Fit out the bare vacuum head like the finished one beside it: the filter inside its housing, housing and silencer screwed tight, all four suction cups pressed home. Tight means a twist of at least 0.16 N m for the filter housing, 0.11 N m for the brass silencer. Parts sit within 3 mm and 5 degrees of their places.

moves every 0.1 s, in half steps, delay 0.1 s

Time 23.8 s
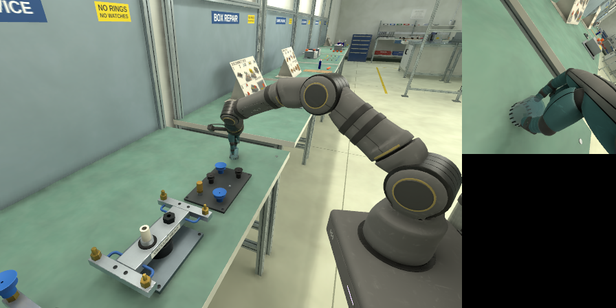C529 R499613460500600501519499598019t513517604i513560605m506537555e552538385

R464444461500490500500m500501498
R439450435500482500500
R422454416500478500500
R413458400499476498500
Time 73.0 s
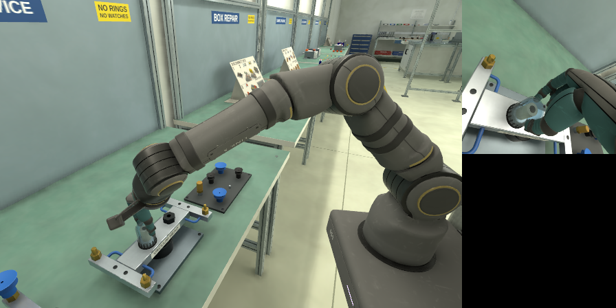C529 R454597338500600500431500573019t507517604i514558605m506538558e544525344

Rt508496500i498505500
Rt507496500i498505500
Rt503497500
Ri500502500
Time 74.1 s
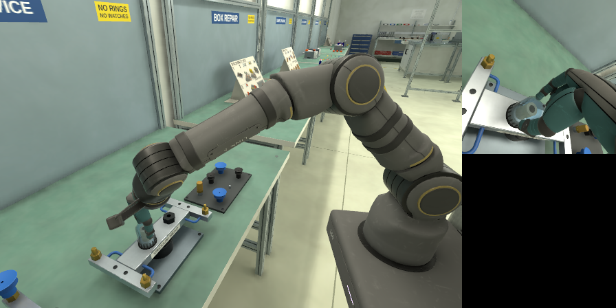C529 R454597338500600500432500573026t514513604i512565605m506537561e544525344

Rt499505500i500495500
Rt500499500i500495500
R499500503t500509498i501490498
Rt502522494i503479493m500500497
Rt503534488i505470487
Rt504534488
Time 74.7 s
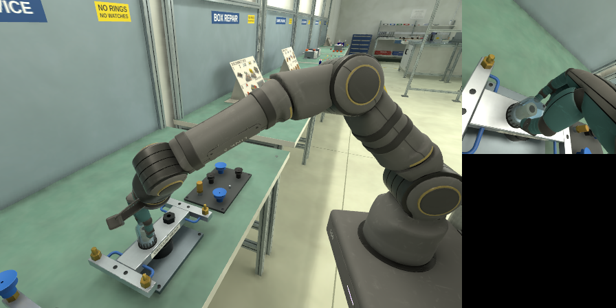C529 R454597338500600500432500573020t513516604i513559605m506537561e544525344

Rt504534488i505470487m500500497
hold
Rm500500497
hold
Rt505534487m500500497
hold
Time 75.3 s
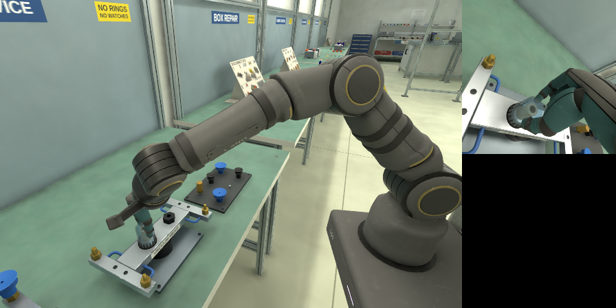C529 R454597337500600500432500573019t512516604i512558605m506537556e544525344

hold
R501498502500510500500m500501498
R501498502500522500500
R501500502500532500500
R498500501500536500500
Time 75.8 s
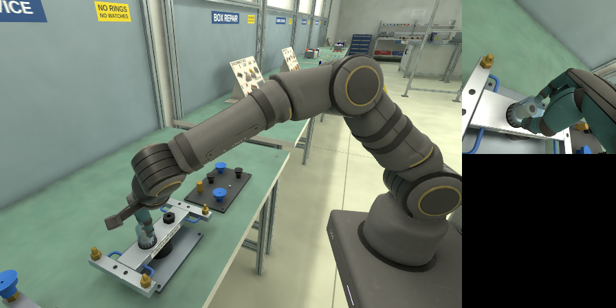C529 R454597338500600500435500576019t512517604i512558605m506538553e544525344

R501500502500538500500
R501498502500538500500
R501498502500538500500t509533488
R501498502500538500500t511533487
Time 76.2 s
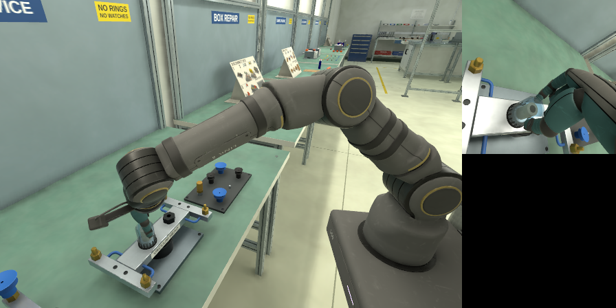C529 R454597338500600500452500587018t507517604i513558605m506538553e540529341

R501498502500538500500
R501500502500538500500
R501498502500528500500t514533488
R501498502500518500500
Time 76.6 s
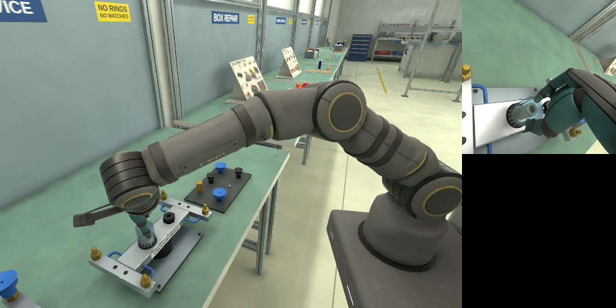C529 R454597338500600500471500596018t505518603i513558605m506538553e537534338

Rt516533488
hold
hold
R498500501500512500500t516534487i504471488
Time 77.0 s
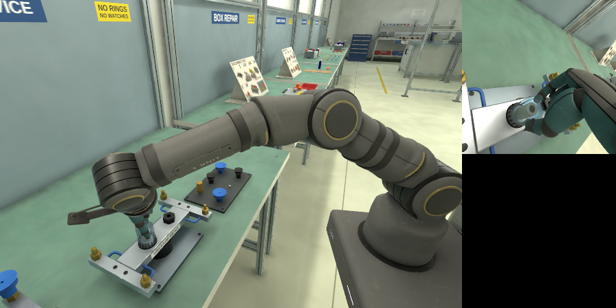C529 R454597338500600500477500597018t506517604i513558605m506538553e536536337

R498500501500522500500
R498500501500522500500
Rt517534487i503471487
hold
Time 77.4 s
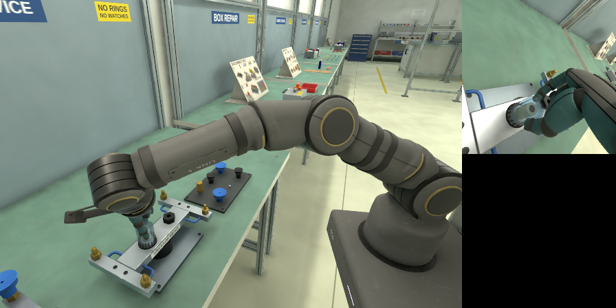C529 R454597338500600501485500599018t508517604i516558605m506538553e534538336

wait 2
Rt513527492i503478493
Rt505509499i501492499
Rt500499500i501500500
Rt500499500i500501500
Rt501499500i500502500
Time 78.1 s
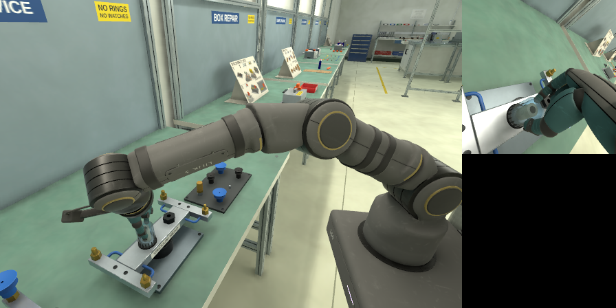C529 R454597338500600500487500599020t507516604i513559605m506538553e534539336

Rt501498500i500502500
Rt502494500i500505500m500500501
Rt504494500i500508500m500499505
Rt504497500i500506500
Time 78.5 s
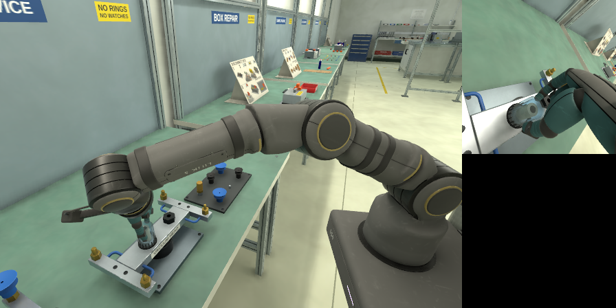C529 R454597338500600500488500599027t508511604i513563605m506538553e534539336

Rt503500500i500502500m500500505
Rt502502500m499500505
hold
Rm500499503
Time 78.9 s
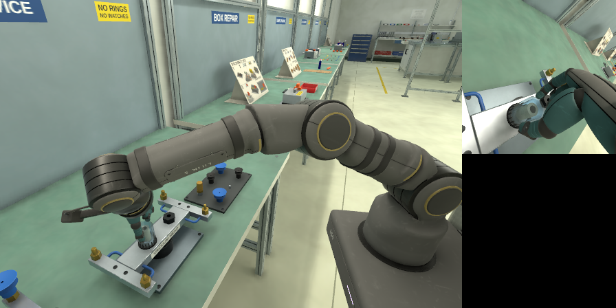C529 R454597338500600500488500599029t512510604i513567605m505537560e534539336

hold
Rm500500501
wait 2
R501478502t500498500i500503500
R501462506
R501456528
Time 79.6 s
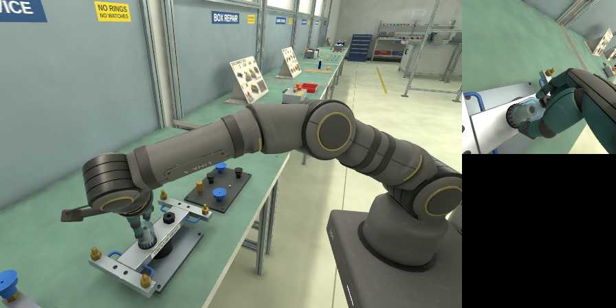C529 R454596338500600500488500599029t512510604i513568605m505537562e534539336

R505468557500496500500
R509488592500494500500
R514504618500492500500
R522514632500492500500
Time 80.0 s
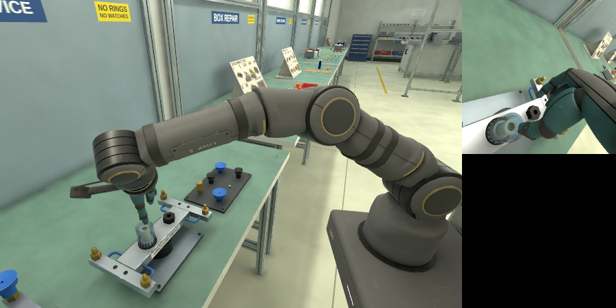C529 R455591347500600500486500599031t512509604i513570605m505537562e536535340

R529518636498492501500
R537520635498490501500
R542520632500490500500e542460547
R548520630500490500500
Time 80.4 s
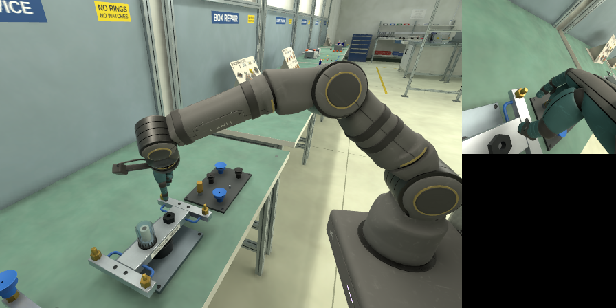C529 R459595369500600500480500598031t512509604i513570605m505537562e542528350

R552520626500490500500
R558522619500490500500
R557522606500492500500
R545528579500494500500
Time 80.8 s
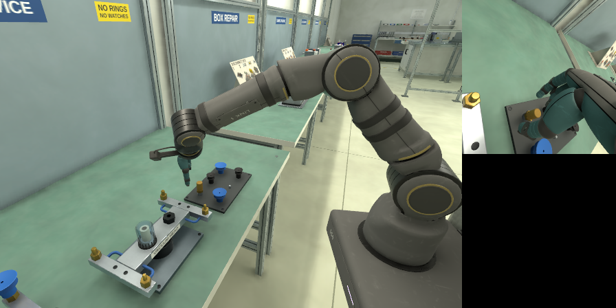C529 R468598389500600500475500597031t512509604i513570605m505537562e549522357

R530532550
R514528522
R506516508
hold
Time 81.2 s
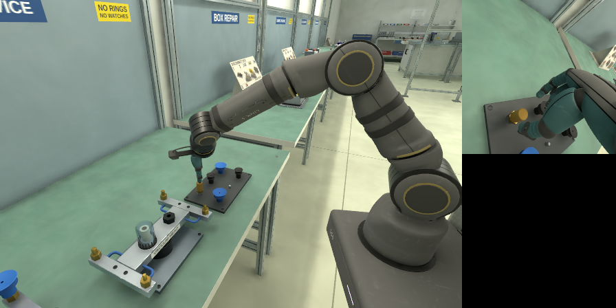C529 R473603397500600500473500596031t512509604i513570605m505537562e552520360

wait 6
R502510499500498500500t500506500i500495500
R501522497
R501532497i500495500
R501536497t500504500i500495500
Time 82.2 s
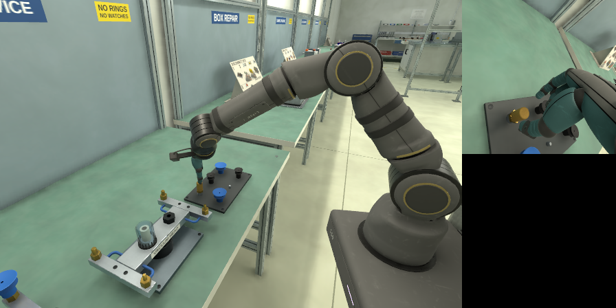C529 R473604397500600500472500596026t512513604i513566605m505537562e552521361

R500534500t500504500i500495500
R501530502t502517497i502482496m500500498
R501520502t501500500i500498500m500500501
R501510502t500498500i500503500m500500501
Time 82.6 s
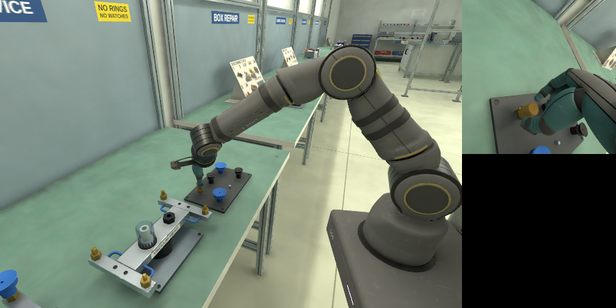C529 R473610397500600500472500596016t513519604i513558605m505537562e550523361

Rt499493501i499509501m500500501
R500500500i499504501
hold
hold
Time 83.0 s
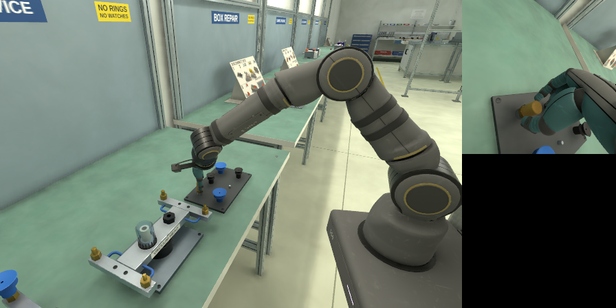C529 R473611397500600500472500596020t513517604i513562606m505537562e549523361

Rt500505500i500495499
Ri500493499
hold
Rt500504500i500496500
Rt500503500i500496500
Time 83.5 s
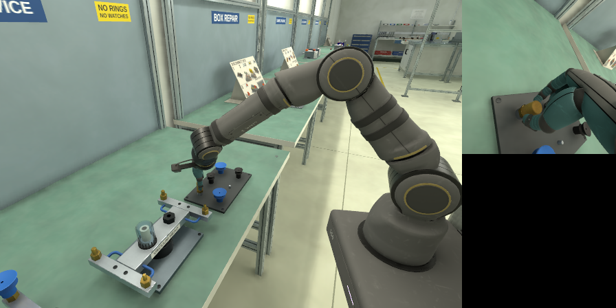C529 R473611397500600500472500596011t513522604i513556605m505537562e549523361

Rt500503500
Rt500503500i500496500
Rt500504500i500501500
Rt500502499i501497499
Rt500505498i501493498m500500498
Rt501509497i502489496m500500497
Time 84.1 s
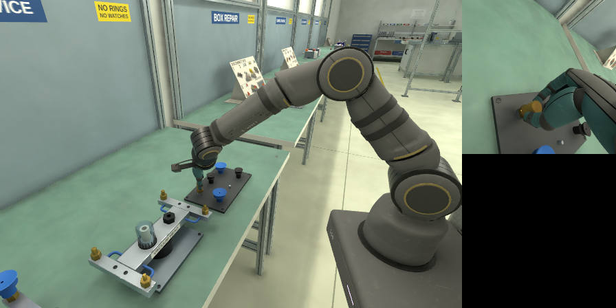C529 R473611397500600500472500596008t513525604i513554605m505537562e549523361

Ri501490497
Rm500500497
Ri501492498
Rm500500497
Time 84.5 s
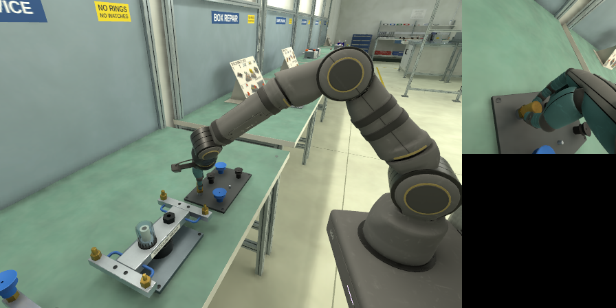C529 R473611397500600500472500596007t513525604i513552605m505537559e549523361

hold
hold
R500482500m500500498
R499464498
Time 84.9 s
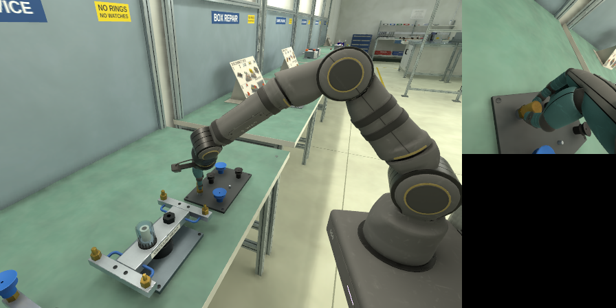C529 R473611397500600500472500596007t513525604i513552605m505537556e549523361

R494448485500496500500
R486442469499488498500m500500498
R474444441499480498500
R467446418500472500500
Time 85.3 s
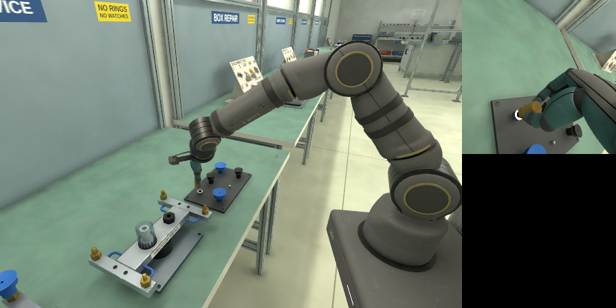C529 R472604394500600500469500595007t513525604i513552605m505537554e552521360

R462452399500466500500m500501499
R462456388500462500500
R466464382500460500500
R468470381500460500500
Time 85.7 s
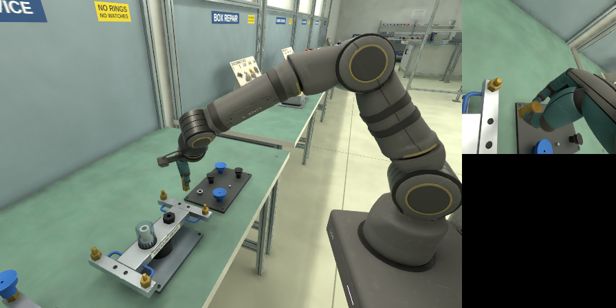C529 R466596378500600500451500587007t513525604i513552605m505538553e553518357

R475478382500462500500
R480486393498466501500
R486502419498474501500
R492516447498482501500
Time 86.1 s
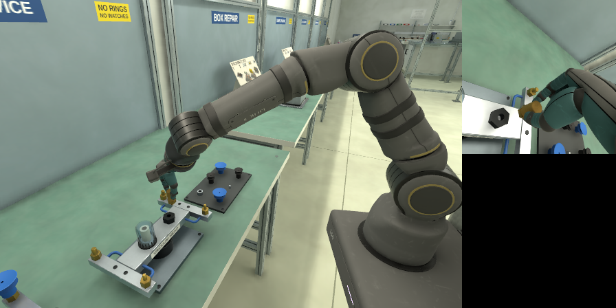C529 R462592359500600500434500575007t513525604i513552605m505538553e554517353

R496518476
R499512492
hold
hold
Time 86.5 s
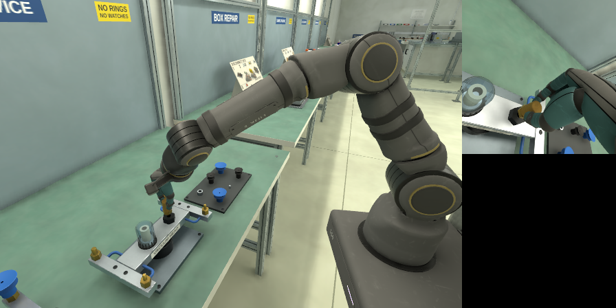C529 R461595354500600500430500571007t513525604i513552605m505538553e553518352

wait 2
R501502502502500499500
R501504502506500499500
R503508501
R501510502
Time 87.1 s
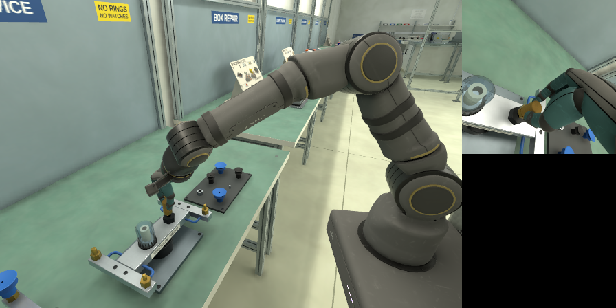C529 R461595354500600501430500571007t513525604i513552605m505538553e553518351

R501510502
R499508503
R501506502
hold
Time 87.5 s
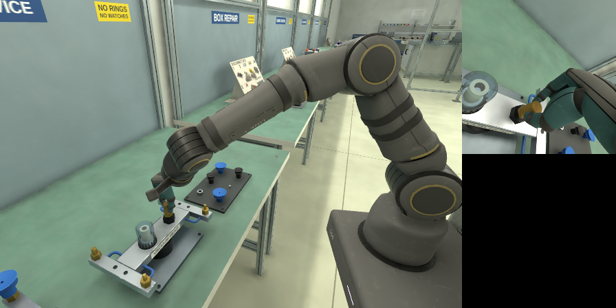C529 R461597354500600503430498571007t513525604i513552605m505538553e552518351

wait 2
Rt501505498i501495498m500500501
Rt500496500i500504500m500500502
Rt498495500i501505500
Rt494497500i505503500m500500502
Rt490501500i510499500m500500502
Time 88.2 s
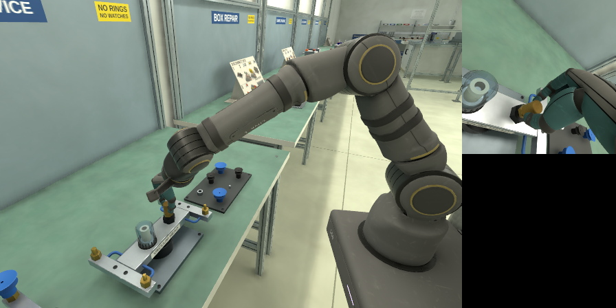C529 R462597354500600502430498571011t513523604i514555605m505538555e552518351

Rt488505500i511495500
Rt492507500i508494500m500500502
Rt499508500i502492499
Rt506511499i496489498
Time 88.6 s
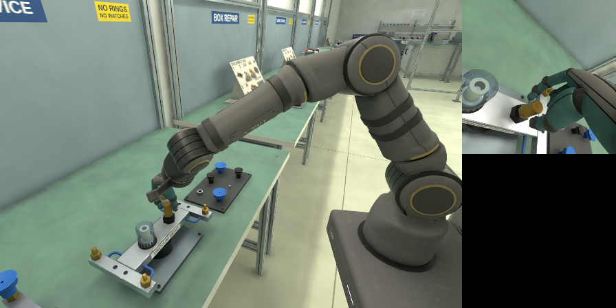C529 R462597354500600502430498571007t501525604i525552605m505538557e552518351

Rt509512498i493488496
Rt510507499i494492497m500500501
hold
Rt509506499
